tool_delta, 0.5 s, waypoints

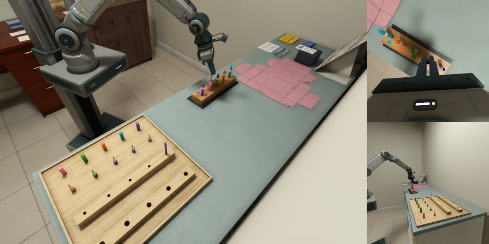R 151 503 799, 37 93 -6, -16 0 -99, 6. Camera 657, 1 73 68, 100 -2 0

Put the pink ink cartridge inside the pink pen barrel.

R485501536500500500494
